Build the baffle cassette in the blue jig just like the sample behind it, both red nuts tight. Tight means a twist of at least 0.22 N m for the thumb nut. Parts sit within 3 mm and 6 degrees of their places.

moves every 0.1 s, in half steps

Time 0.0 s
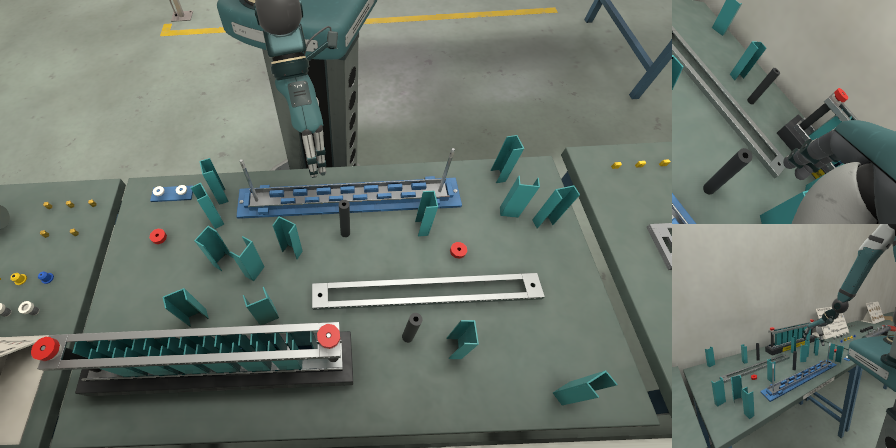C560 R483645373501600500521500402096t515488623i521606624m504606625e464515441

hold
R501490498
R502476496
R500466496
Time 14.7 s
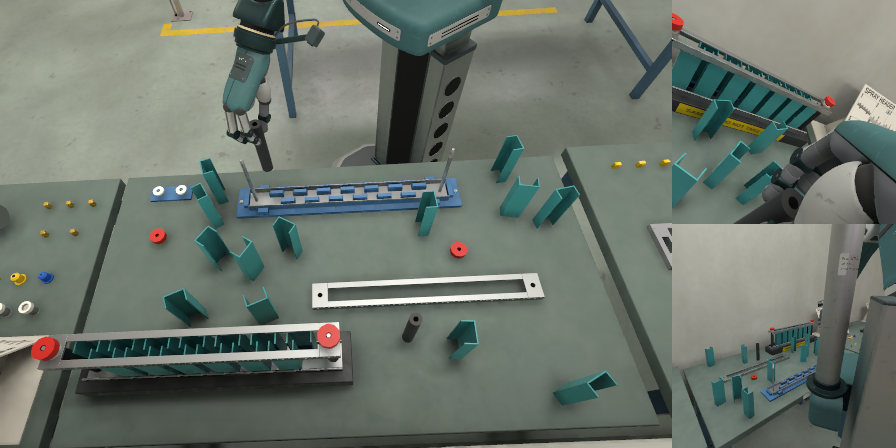C560 R458629369501600497443498418014t515531624i524561626m506561625e507518452

R426486532499516502500
R446496525499512502500
R465502516500508500500
R481502509
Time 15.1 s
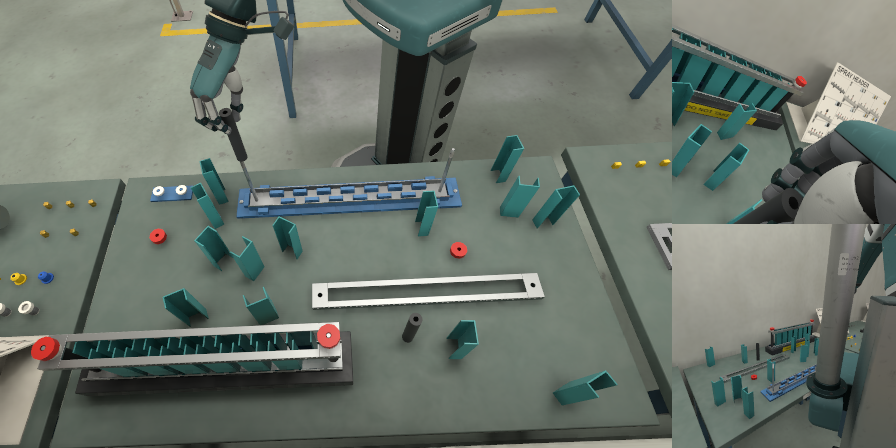C560 R446627374500600497436498423014t515531624i524561626m506561625e504519453

hold
hold
hold
hold
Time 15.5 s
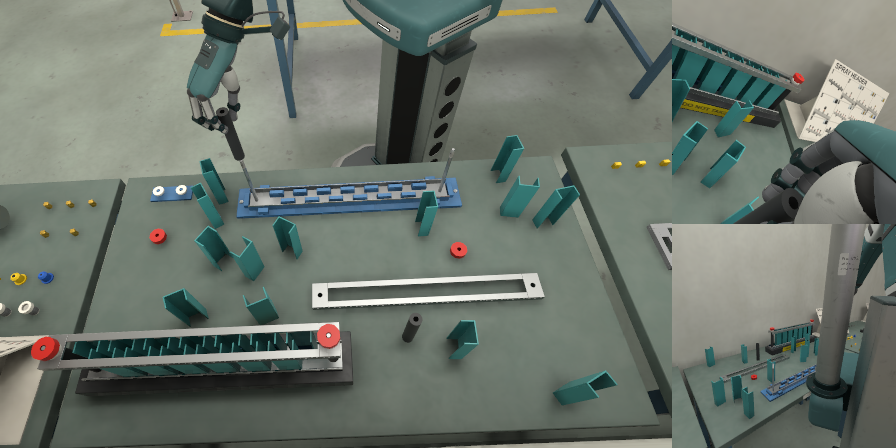C560 R445627374500600497435498424014t515531624i524561626m506561625e504519453

R497510501
R497520501500502500500
R500522500
R500516500
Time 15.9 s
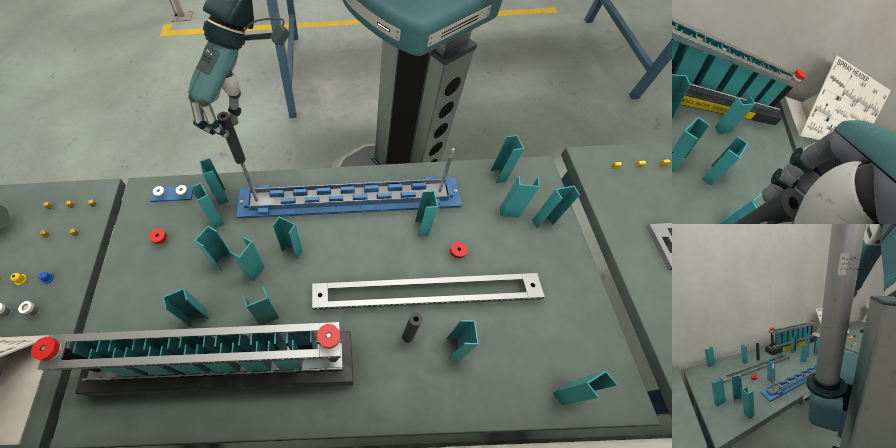C560 R445631374501600497435498424014t515531624i524561626m506561625e502520452

R500512500499500502500
R500512500
R500510500
hold
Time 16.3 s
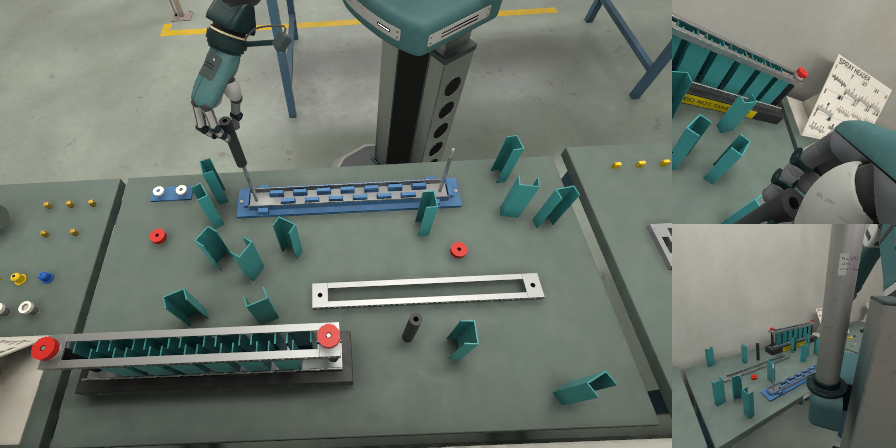C560 R445633374500600497435497424014t515531624i524561626m506561625e501521450

hold
hold
R500524500
R500550500
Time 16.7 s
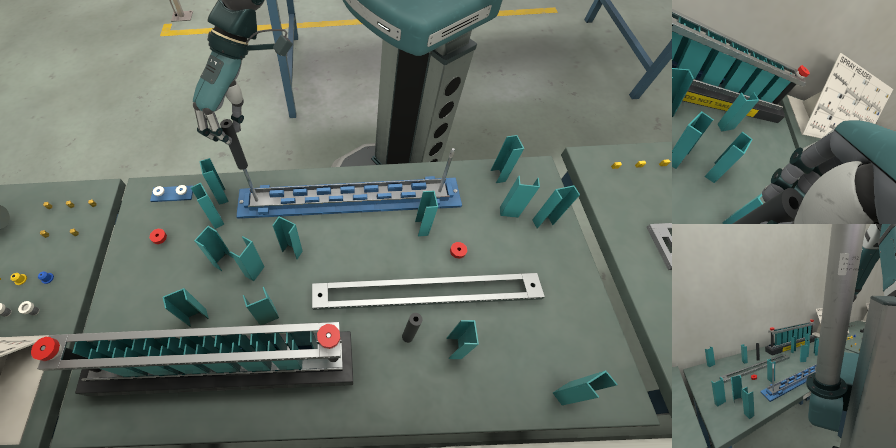C560 R445636375500600497435497424014t515531624i524561626m506561625e501521450

R500570500
R500578500
R500580500
R500580500
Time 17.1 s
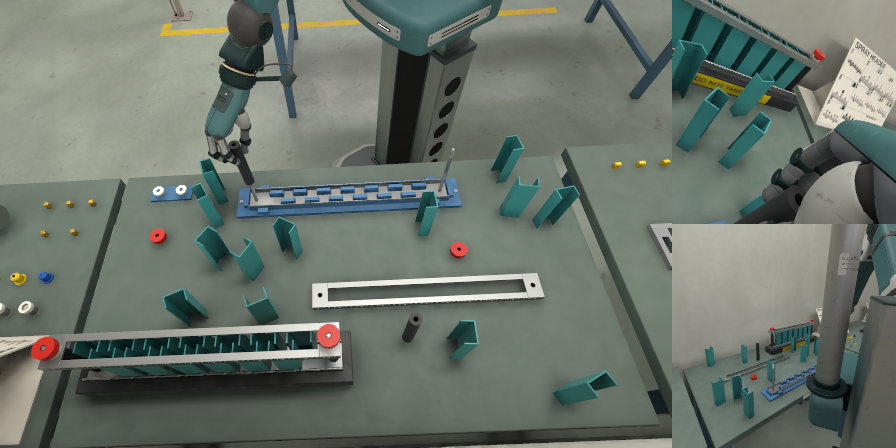C560 R445650374500600497435498424014t515532624i524560626m506561625e494528442

R500580500
R500574500
R500560500
R500542500
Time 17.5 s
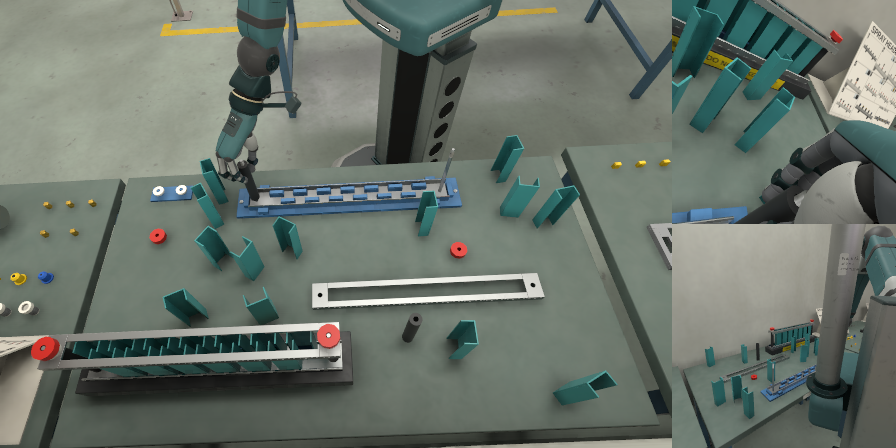C560 R445665374500600497435498424014t515531624i524560626m506561625e488536434

R499520502
R499506502
hold
hold
R498500499t500502500i499498500
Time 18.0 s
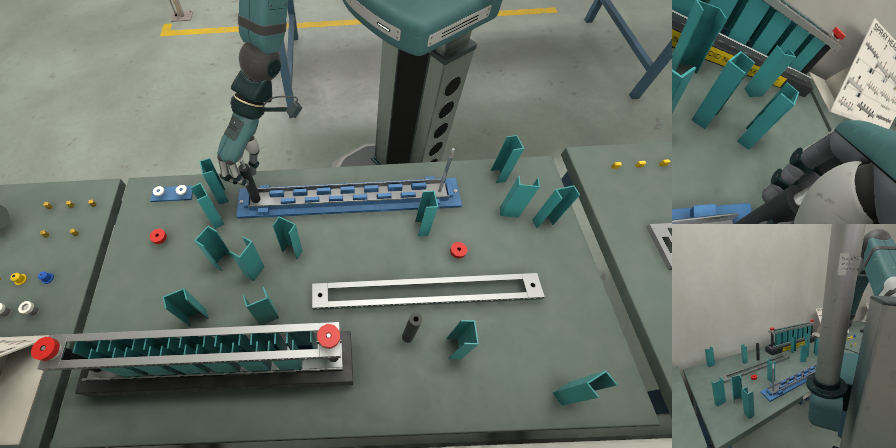C560 R445668375500600497435497424014t516531624i524560626m506561625e487538433

Rt500501500i500500501m500500501
Rt500498500i500502500m500502500
Rt500496500i500505500m500505500
Rt500492500i500508499m500509500
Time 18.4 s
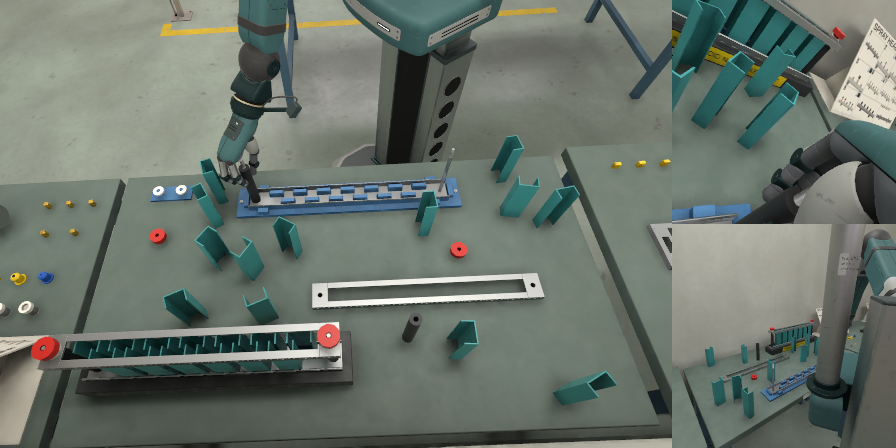C560 R445668374500600497435497424019t516529625i524562626m506563625e487538433

Ri500509499m500507500
Rt500497500i500506499
Ri500502500
hold
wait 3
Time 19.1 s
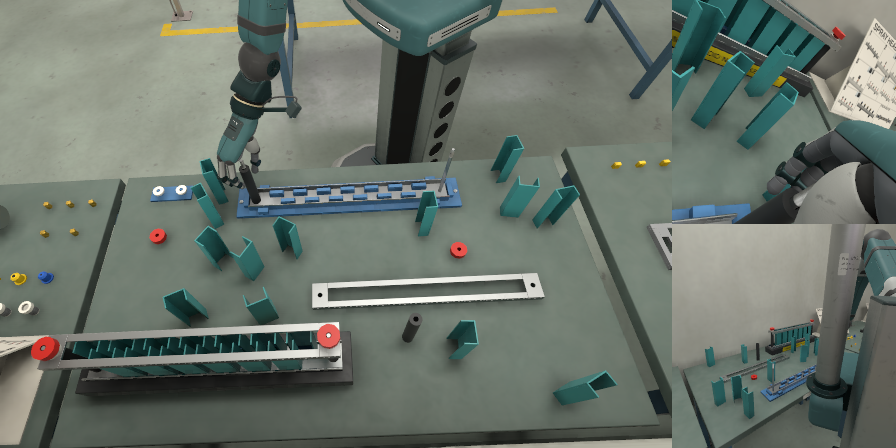C560 R445668374500600497435497424031t516524625i524570626m506570625e487538433

R502472501
R502444501
R500426500500500500500
R501430498
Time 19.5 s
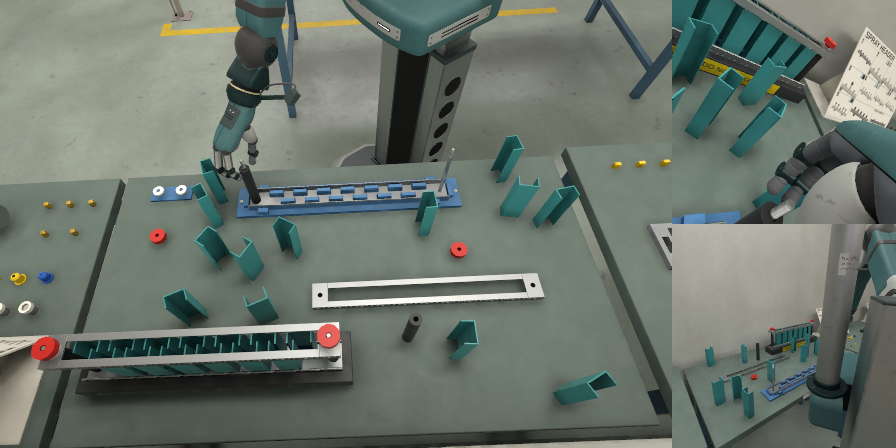C560 R445658374500600496435497424031t516524625i524570626m506570625e491532437

R509454489500498500500
R523478477500492500500
R545494456502486501500
R564502436503480499500
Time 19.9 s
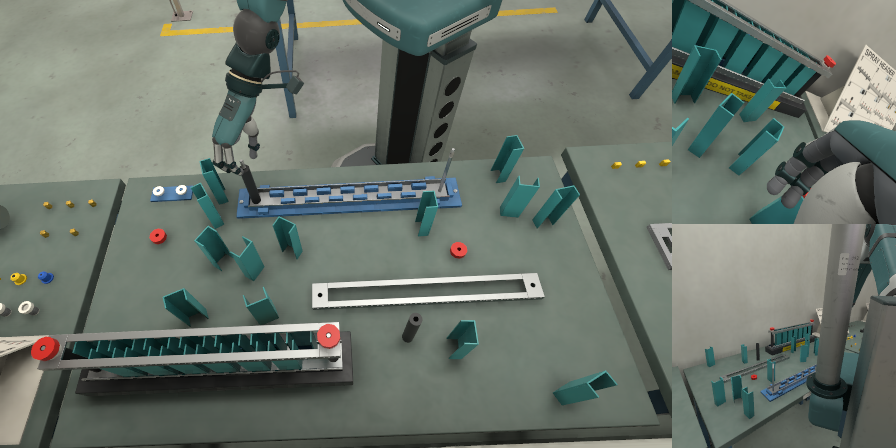C560 R450652370500600497439497421031t516524625i524570626m506570625e495529439

R578508422501478498500
R582508419500478500500
R585506417500476500500
R585506417500476500500
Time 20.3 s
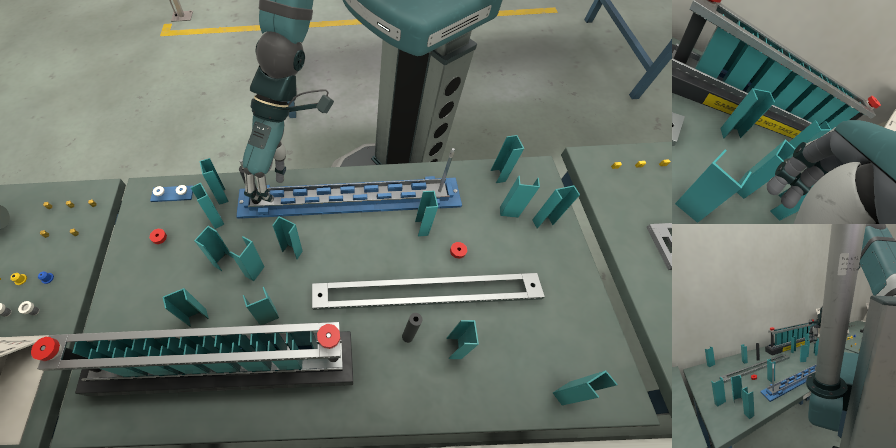C560 R465653354500600498453498412031t516524625i524570626m506570625e500532431

R585508417500478500500
R585508417500478500500
R587506417500478500500
R587506417500480500500
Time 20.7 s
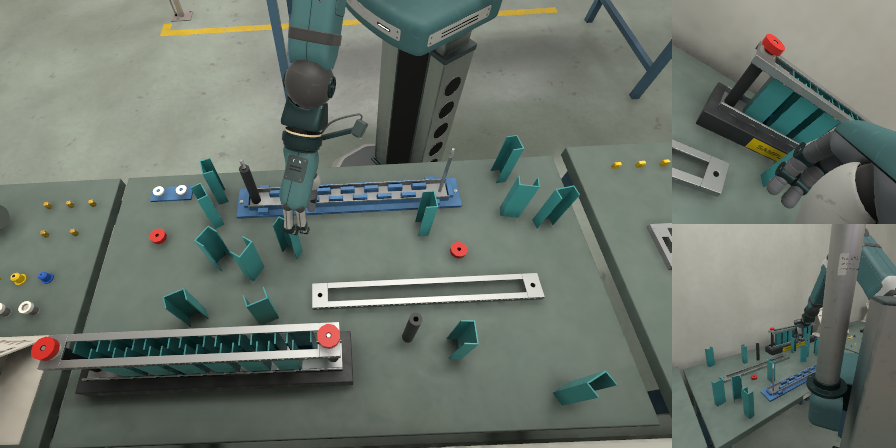C560 R482655337500600499467499405031t516524625i524570626m506570625e506537423

R587506417500480500500
R584506418500482500500
R584506418500482500500
R584506418498482499500
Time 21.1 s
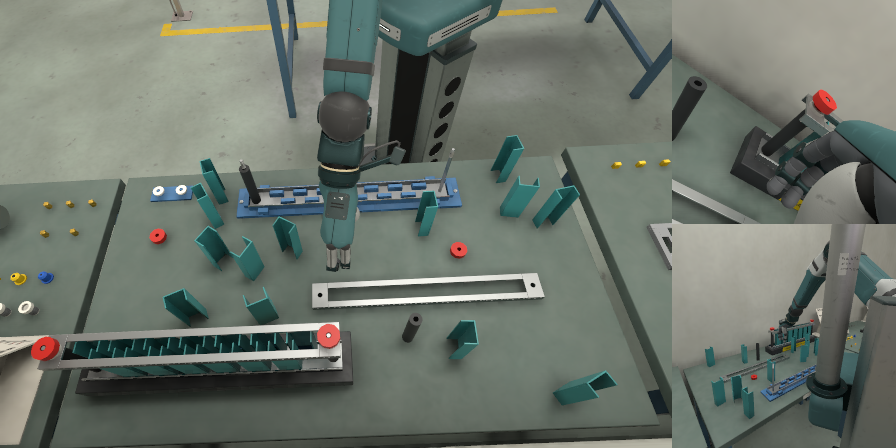C560 R497656323501600500479500402031t516524625i524570626m506570625e513545414

R584506418498484499500
R584506418500484500500
R584508420500484500500
R580508423497486501500
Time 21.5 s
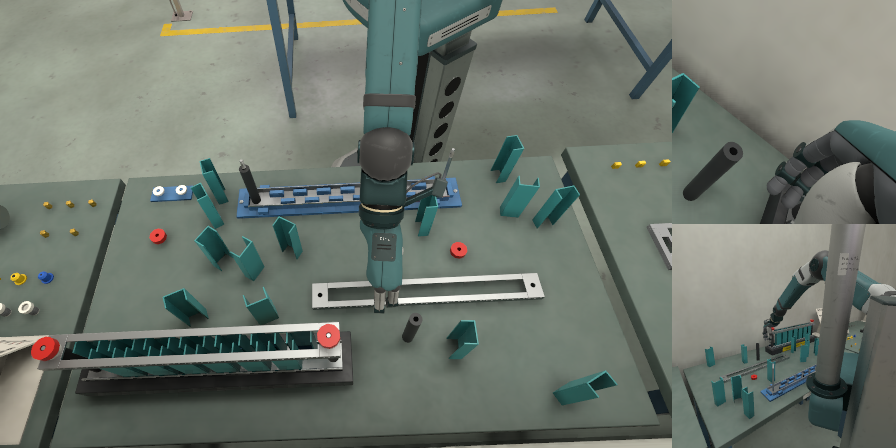C560 R514658306500600501491501400031t516524625i524570626m506570625e520556406

R566506437497488501500
R551502452498492499500
R528500475498496499500
hold
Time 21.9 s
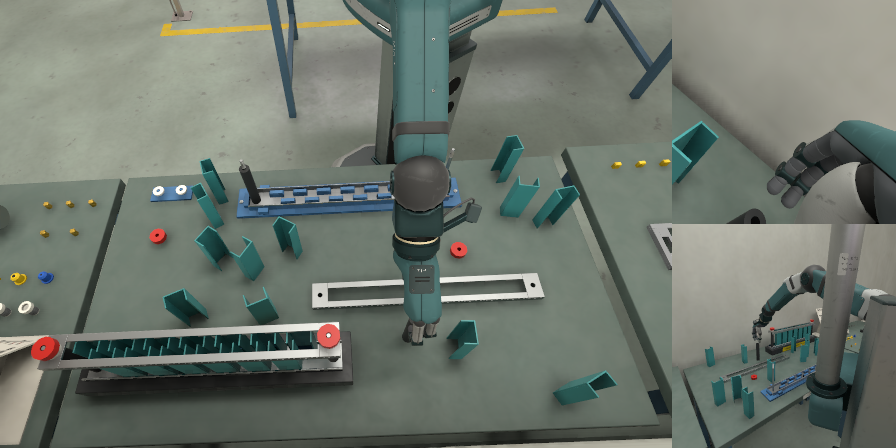C560 R527659294500600500498500400031t516524625i524570626m506570625e525566401

hold
hold
R500500500
R500502500
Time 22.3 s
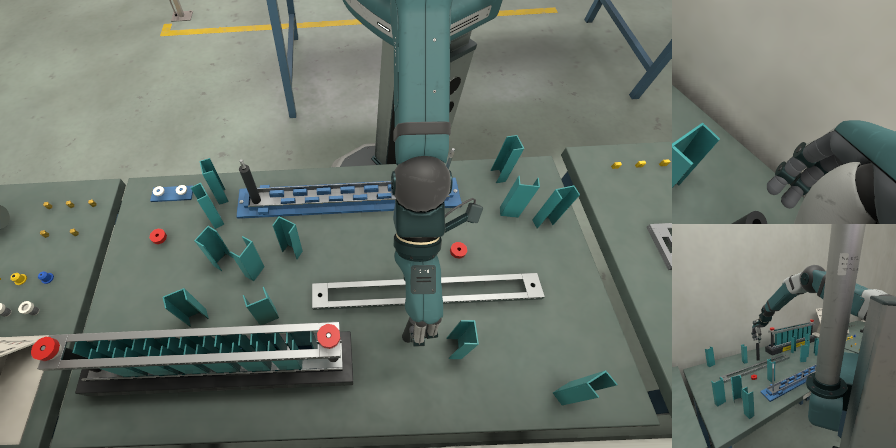C560 R527659293500600500499500400031t516524625i524570626m506570625e525566401

R500516500
R497530501
R497540501
R497544501
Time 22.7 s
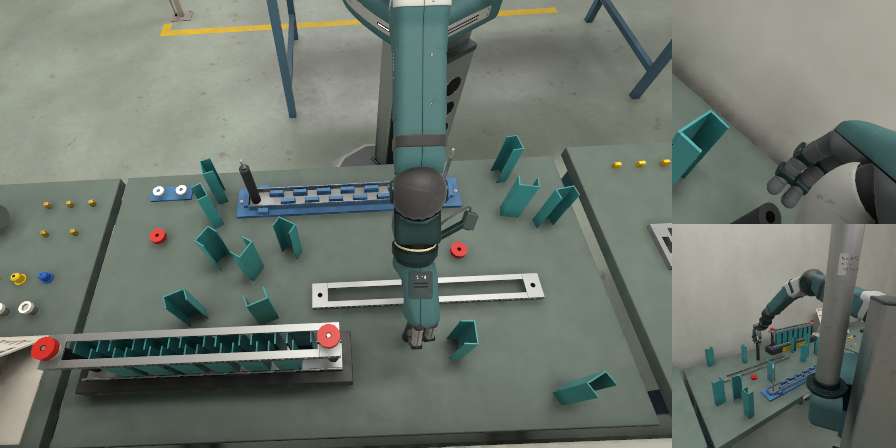C560 R527665293500600500498500400031t516524625i524570626m506570625e525569400

R500540500
R500536500
R500520500500500500500
hold
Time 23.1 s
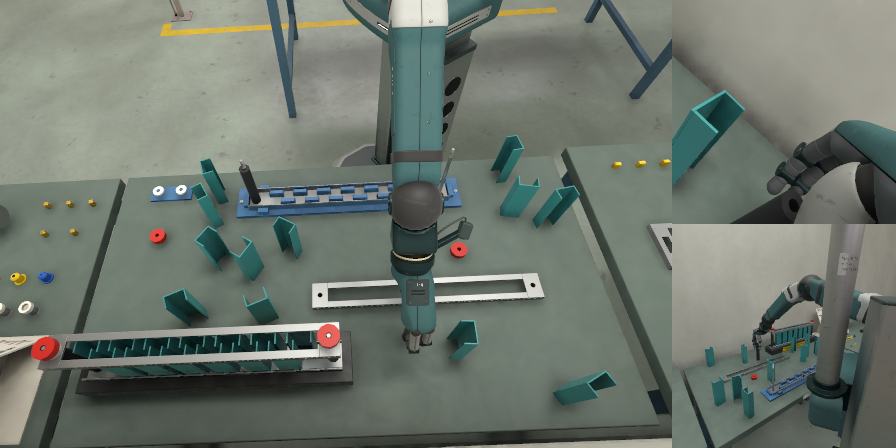C560 R527671293500600500498500400031t516524625i524570626m506570625e525574399

R500500500
Rt500506500i500494500m500495500
hold
Rt500506500i499494500m500495500
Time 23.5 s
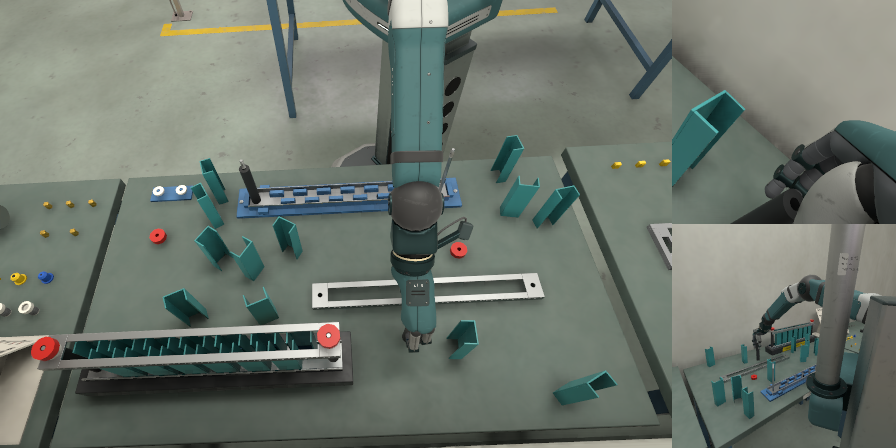C560 R527671293500600500498500400022t516528625i524565626m506566625e525574399

Rt500505500i499494500m500495500
Rt499505500i500494500m500495500
Rt499505500i500494500m500495500
Rt500502499i500498499m501500500
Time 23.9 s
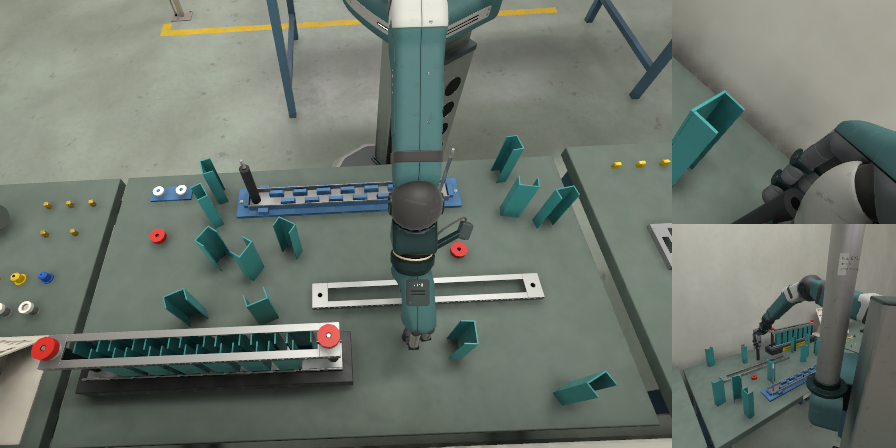C560 R527671293500600500498500400015t515530625i524560626m506562626e525574399

Rt501506498i499497499m500499499
R499492502i499498499
R499480502m500498499
R500464500
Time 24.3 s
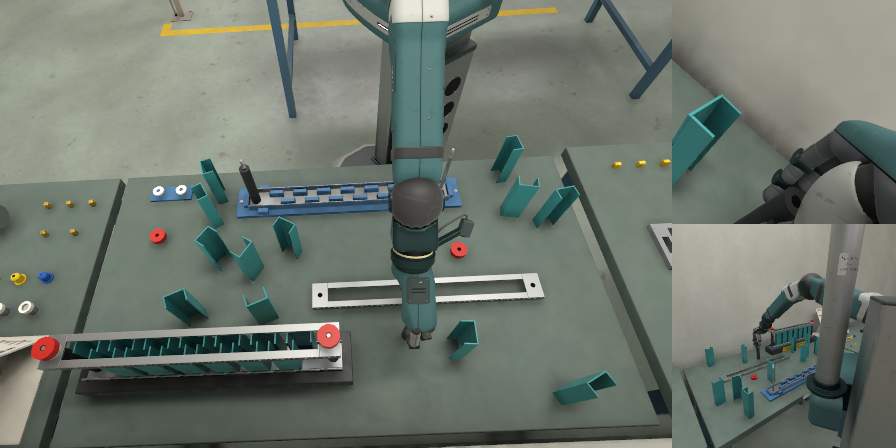C560 R527669294500600500498500400015t515531624i524561626m506562625e525573399

R500450500
R500432500
R500416500
R500408500
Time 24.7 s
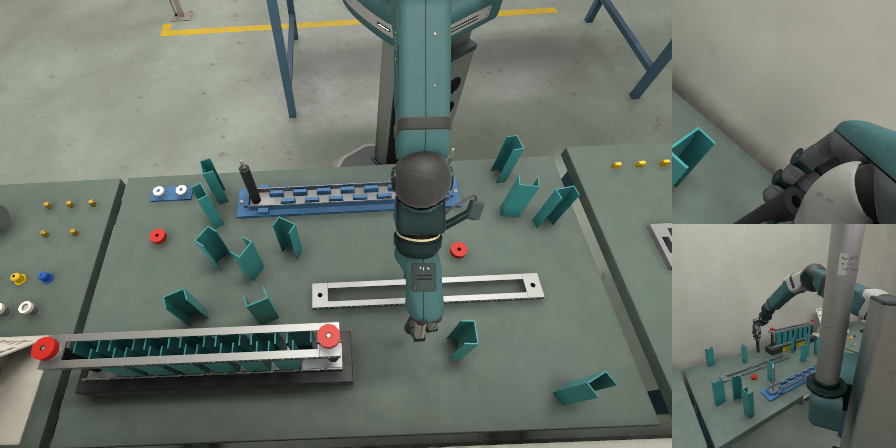C560 R527654293500600500498500400015t515531625i524561626m507562625e525565402

R500408500
R499420502
R500438500
R500460500
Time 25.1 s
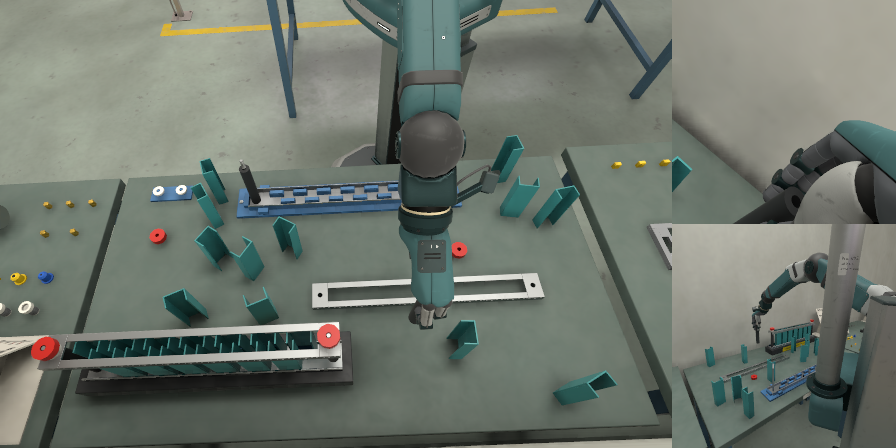C560 R527640294500600500498500400015t515531625i524561626m507562625e525557405

R500482500
hold
hold
R508496523
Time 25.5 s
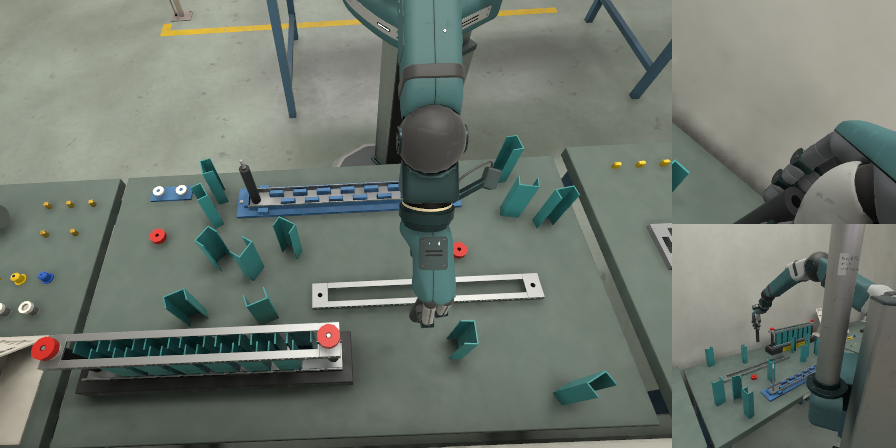C560 R527638294500600500498500400015t515531625i524561626m507562625e525556406

R515492547500498500500t502505499
R525488576500496500500
R530486593498496499500
R534486605498494499500
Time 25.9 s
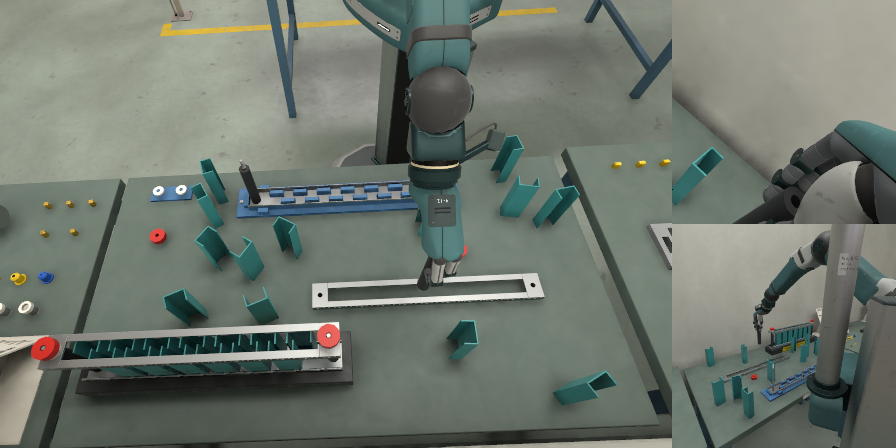C560 R532636310500600498501498400015t516531625i524561626m507562625e526543415

R534484610500494500500
R536484611500494500500
R536484611500494500500
R538486611500492500500
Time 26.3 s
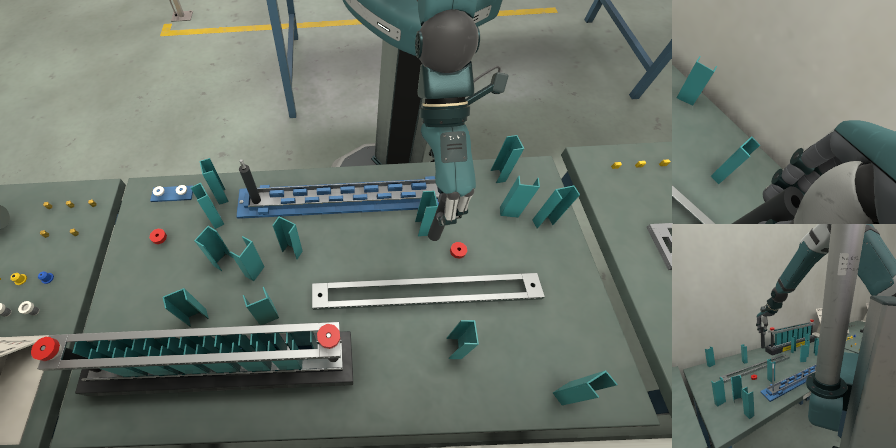C560 R539633332500600497506497400015t516531625i524561626m507562625e529528430

R538484611502492501500
R538484610503492499500
R537484609501492498500
R538486611500490500500
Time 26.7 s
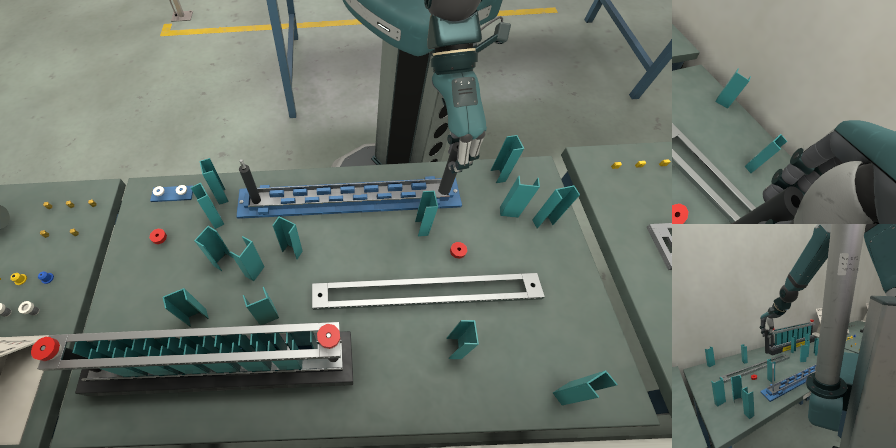C560 R545630352501600496511496401015t516531625i524561626m507562625e530518446

R538484610500488500500
R534486599500488500500
R530490584501490498500
R524498562503492499500
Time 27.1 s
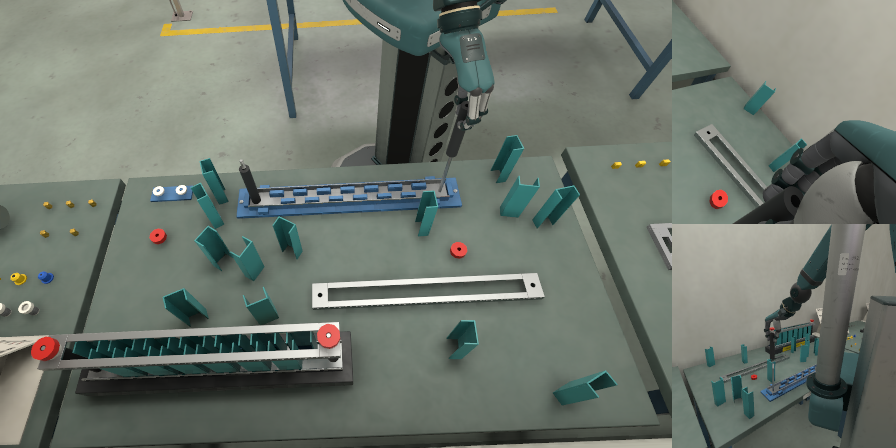C560 R551627374502600495519495402015t516531625i524561626m507562625e529513463

R518504540503494499500
R509504519
hold
R502500501
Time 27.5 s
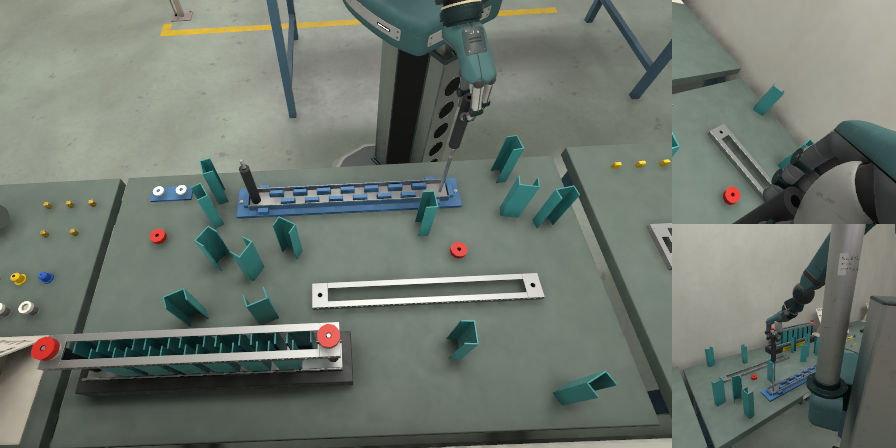C560 R553628378502600496521496402015t516531625i524561626m507562625e529512466

hold
R502502501
R502508501
R502516501
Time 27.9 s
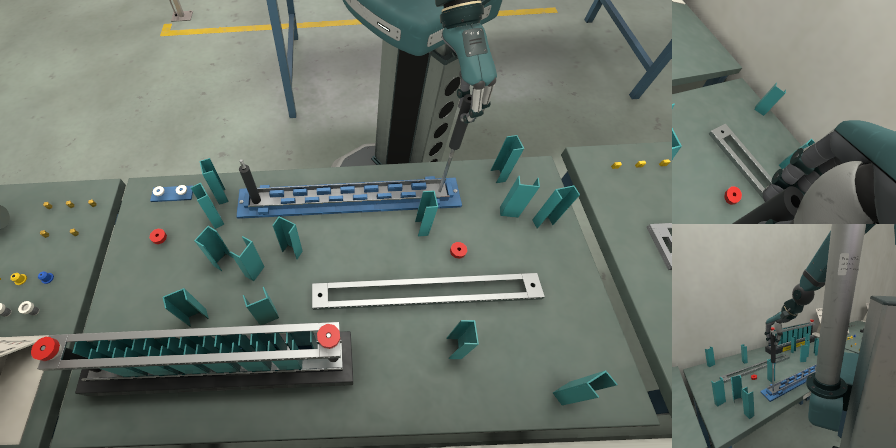C560 R553629378502600496521496402015t516531625i524561626m507562625e529512466

R501518498
R501516498
R500514500
R499514502
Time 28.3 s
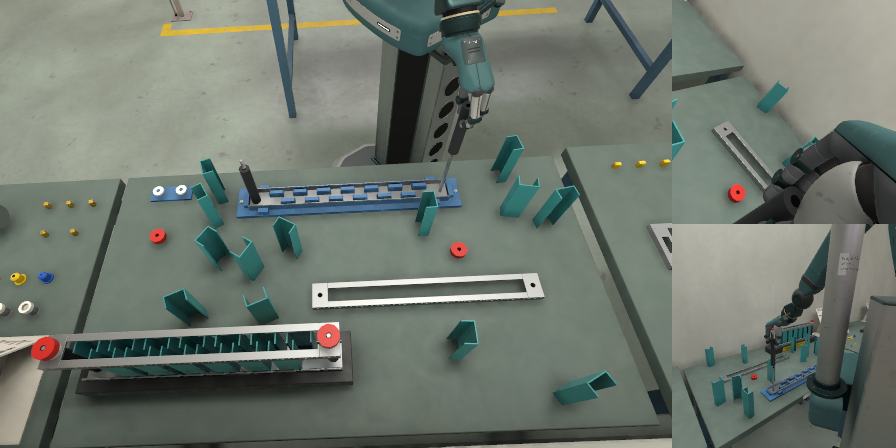C560 R553632378502600496521496402015t516531625i524561626m507562625e530513462

hold
R500502500
hold
hold
R500524500t500504499
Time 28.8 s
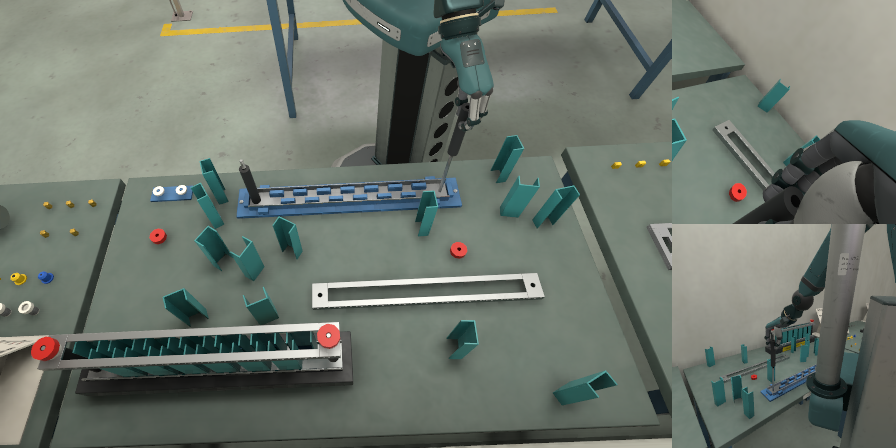C560 R553633378502600496521496402015t516531625i524561626m507562625e530513461

R500552500
R500572500
R500576500
R499580502
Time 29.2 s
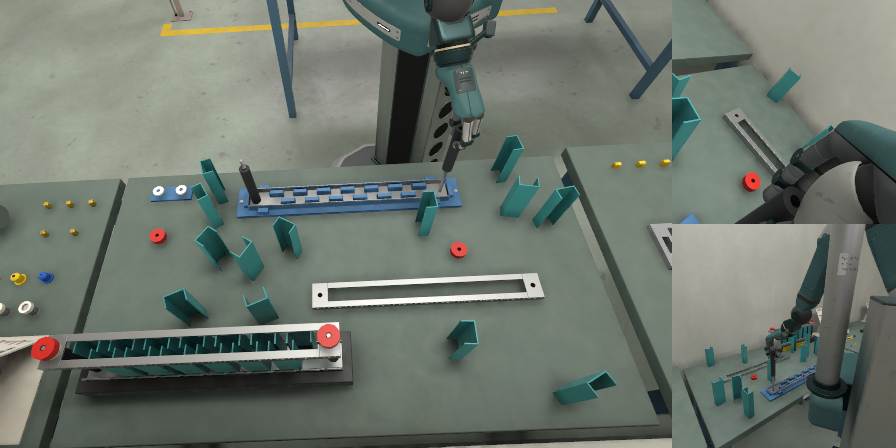C560 R554648378502600496521496402015t516531625i524561626m507562625e533518449

R499580502
R498578499
R500574500
R500560500
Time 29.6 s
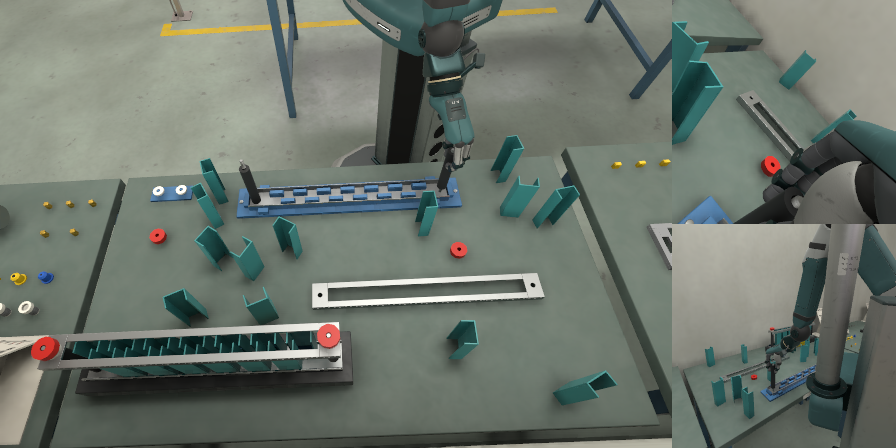C560 R553664378502600497521496402015t515531625i524561626m507562625e537527433

R500542500
R499522502
hold
hold
